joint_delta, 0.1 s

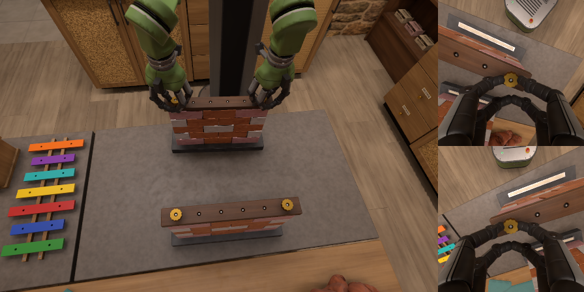R joints -13 26 53 25 49 -132 -26, 620 -76 264, 0 0 -100, 5 100 0, 18, tips 18 -17 146, 18 17 146, -18 5 141, -18 -5 141. L joints -2 1 69 43 62 -150 11, 552 179 265, 0 0 -100, -60 80 0, 18, tips 19 17 146, 18 -18 146, -18 -4 141, -18 6 142. Torso joints 816. Base. Camera 999 124 782, -47 -8 -88, -21 98 2

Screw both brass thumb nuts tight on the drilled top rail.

R506485517495494505752485t501528485i500460476m500475485r500524485 L489510481507493506216485t500473486i500539478m500524485r500475484 T504 B500500500
